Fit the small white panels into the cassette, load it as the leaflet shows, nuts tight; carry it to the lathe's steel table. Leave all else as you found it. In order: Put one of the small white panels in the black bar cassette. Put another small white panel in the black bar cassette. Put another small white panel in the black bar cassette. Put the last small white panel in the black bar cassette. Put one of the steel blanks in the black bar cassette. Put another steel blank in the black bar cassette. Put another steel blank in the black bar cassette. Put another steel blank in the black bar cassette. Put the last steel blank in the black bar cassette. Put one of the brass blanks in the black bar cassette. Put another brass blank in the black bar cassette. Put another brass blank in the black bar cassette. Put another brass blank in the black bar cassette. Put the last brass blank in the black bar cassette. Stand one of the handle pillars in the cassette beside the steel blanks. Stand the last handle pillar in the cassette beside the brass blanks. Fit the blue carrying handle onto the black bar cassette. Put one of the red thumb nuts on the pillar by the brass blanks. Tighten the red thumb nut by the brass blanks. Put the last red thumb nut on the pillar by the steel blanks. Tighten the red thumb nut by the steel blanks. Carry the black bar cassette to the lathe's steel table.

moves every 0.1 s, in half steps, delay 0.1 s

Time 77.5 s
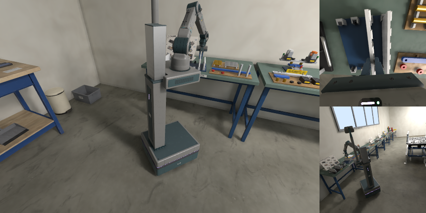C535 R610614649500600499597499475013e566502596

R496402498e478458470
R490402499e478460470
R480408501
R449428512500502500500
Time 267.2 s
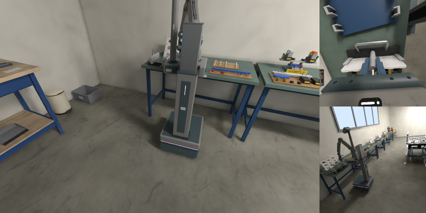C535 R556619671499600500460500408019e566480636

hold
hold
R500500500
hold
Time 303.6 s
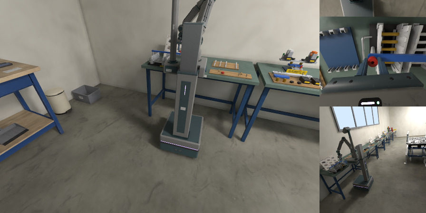C535 R557604672501600501405500531028e604482631

R500506502
R500512502500508500500
R500510502500550500500
R500504504500594500500
R500504504500618500500
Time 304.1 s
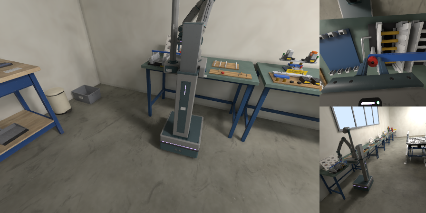C535 R557605671501600501410500544028e602482631

R500504502502624500500
R500504502502624500500
R500504502500624500500
R500504502500624500500
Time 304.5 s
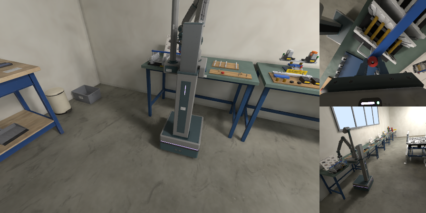C535 R558605671501600500475500597028e592477628

R500504500500626500500
R500504500500626500500
R500504500500624500500
R502504500500624500500
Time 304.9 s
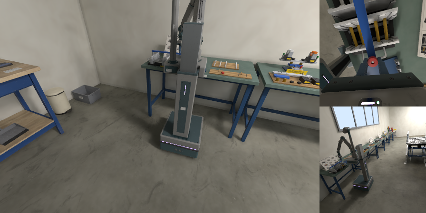C535 R558605669501600499560500580028e582474626

R502502500500624500500
R502502500500624500500
R500502500500624500500
R500504500500624500500
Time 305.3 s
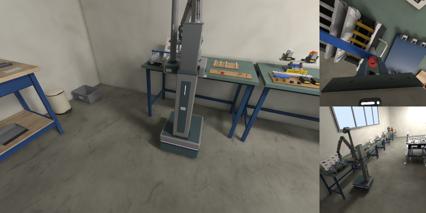C535 R557605669500600499600500503028e575473625

R500504500500624500500e476500500
R500504500500624500500
R500504500500624500500
R500504500500624500500
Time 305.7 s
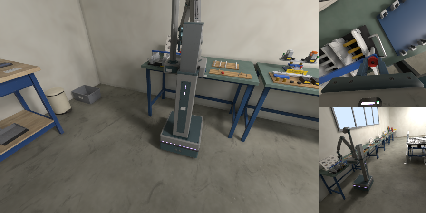C535 R556605669499600499565500424028e569472624

R500504500500624500500
R500504500500624500500
R500504500500624500500
R498504500500624500500
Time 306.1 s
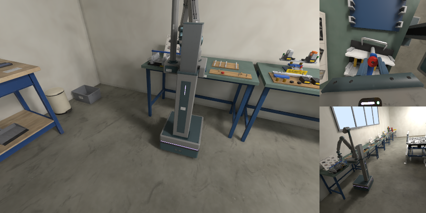C535 R555605671499600500481500402028e563472623

R498504502500616500500
R498504502500574500500
R498504502500530500500
hold
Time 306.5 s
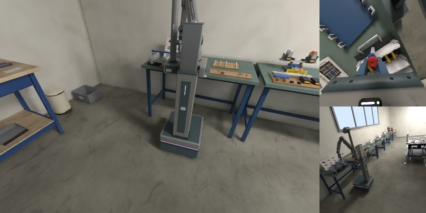C535 R556605671499600501419500442028e557473622

hold
R500500500
hold
hold
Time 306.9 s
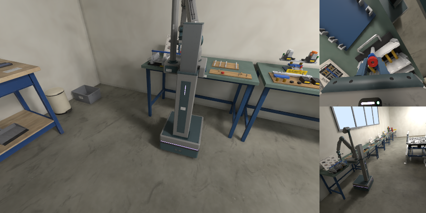C535 R556605671499600501417500444028e557473622

hold
R500502500500450500515
R498502500500400500500
R500504500500378500500
R500502500500378500500
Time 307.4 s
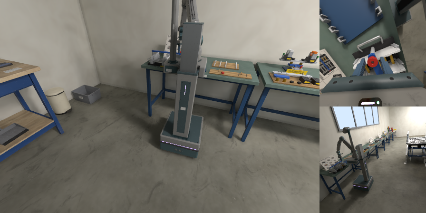C535 R555605671499600500441500419043e559473622

R500500500500378500500
R500498502500378502500
R500500502500376500500
R502500500500378500500
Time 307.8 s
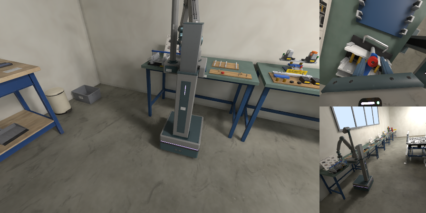C535 R555606670499600500526500404043e565472623

R500500498498378500500
R502500498498378500500
R500500500500378500500
R500500500500378500500
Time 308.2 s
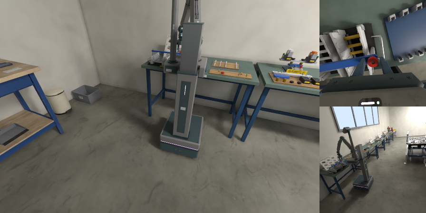C535 R556606669500600499592500461043e571473625

R500500500500378500500
R500500500500378500500e541506509
R500500500500378500500
R500500500500378500500
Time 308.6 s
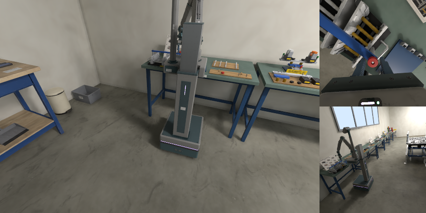C535 R557606669501600499588500547043e578474626

R500500500500378500500
R500502500500378500500
R500502500500378500500
R500500498500378500500
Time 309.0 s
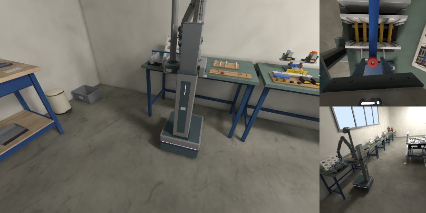C535 R558606670502600500518500598043e587476628

R500500498500378500500
R500500500500378500500
R500500502500378500500
R500500500500386500500
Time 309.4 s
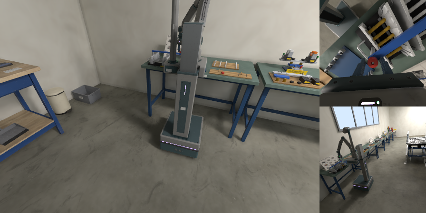C535 R557606671501600501435500576043e596479630

R500500500500428500500
R500500500500472500500
hold
hold
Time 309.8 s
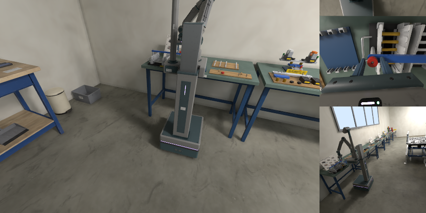C535 R557606672501600501405500530043e602482632

R500500500500550500460
R500500500500600500460
R498500500500622500471
R498498500500624500500e457482487
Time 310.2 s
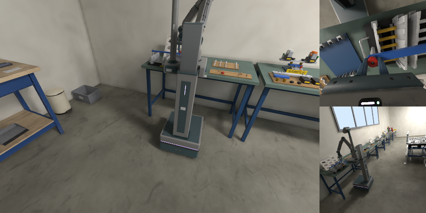C535 R558606671501600501420500561028e598480631

R498498500500624500500
R498498502500624500500
R498498502500622500500
R500498502500622500500
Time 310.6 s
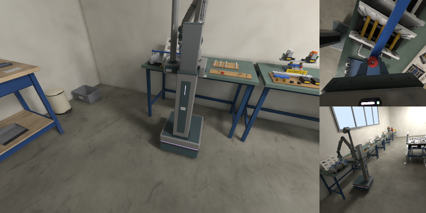C535 R558606670501600500498500600028e589476628

R500498502500622500500
R500498502500622500500
R500498502500624500500
R500498502500624500500
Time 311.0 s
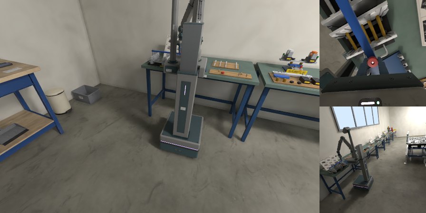C535 R557606669501600499577500564028e580474627

R500500502500622500500
R500500502500622500500
R500500502500622500500
R500498500500624500500
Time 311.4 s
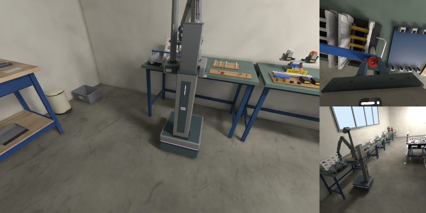C535 R556606669500600498598500480028e573473625

R500498500500624500500
R500498502500622500500
R500498502500622500500
R500498502500622500500
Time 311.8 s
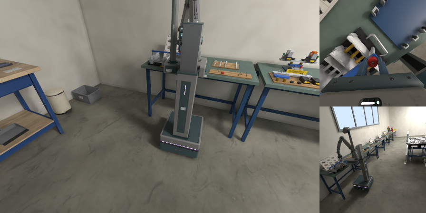C535 R555606670499600499545500411028e566473624

R500498502500622500500
R500498500500622500500e476500496
R500498500500622500500
R500498500500614500500
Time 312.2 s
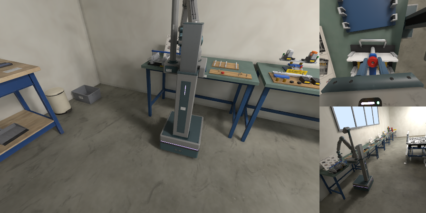C535 R555606671499600501459500409028e560473623

R500498500500574500500
hold
R500498500500504500500
hold
